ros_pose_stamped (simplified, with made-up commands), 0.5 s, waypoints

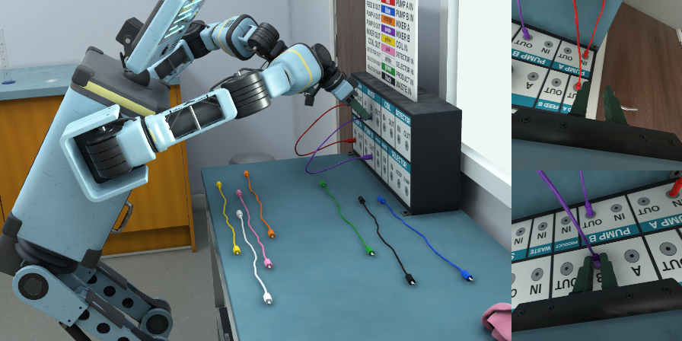R 737 15 1034, 64 1 -77, -2 100 0, 13. L 626 211 1075, 63 10 -77, -16 99 0, 24. Base. Camera 224 -1883 1540, 10 94 -32, 99 -13 -6
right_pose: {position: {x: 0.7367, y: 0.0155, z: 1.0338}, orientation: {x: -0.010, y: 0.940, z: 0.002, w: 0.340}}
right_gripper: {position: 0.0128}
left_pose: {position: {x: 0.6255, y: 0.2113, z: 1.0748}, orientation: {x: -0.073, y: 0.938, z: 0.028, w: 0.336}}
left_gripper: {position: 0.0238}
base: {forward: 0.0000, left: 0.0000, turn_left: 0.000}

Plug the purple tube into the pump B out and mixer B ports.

right_pose: {position: {x: 0.7349, y: 0.0157, z: 1.0338}, orientation: {x: -0.010, y: 0.940, z: 0.002, w: 0.341}}
right_gripper: {position: 0.0238}
left_pose: {position: {x: 0.6248, y: 0.2111, z: 1.0755}, orientation: {x: -0.073, y: 0.938, z: 0.029, w: 0.337}}
base: {forward: -0.0002, left: 0.0000, turn_left: 0.000}
